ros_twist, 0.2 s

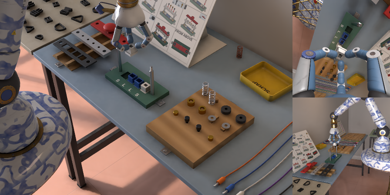R 490 25 166, 0 -1 -100, 100 -2 0, 22, tips 0 -19 132, 16 9 132, -17 9 132. Base. Camera -204 -871 988, 47 57 -67, 74 -67 -5

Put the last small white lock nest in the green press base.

twist: {linear: {x: 0.042, y: 0.167, z: -0.044}, angular: {x: 0.00, y: 0.00, z: 0.00}}
gripper: {position: 0.007}
thumb: {thumb_x: 0.000, thumb_y: 0.000, thumb_z: 0.000}
index: {index_x: 0.000, index_y: 0.000, index_z: 0.000}
middle: {middle_x: 0.000, middle_y: 0.000, middle_z: 0.000}
cmd_vel: {linear: {x: 0.000, y: 0.000}, angular: {z: 0.00}}
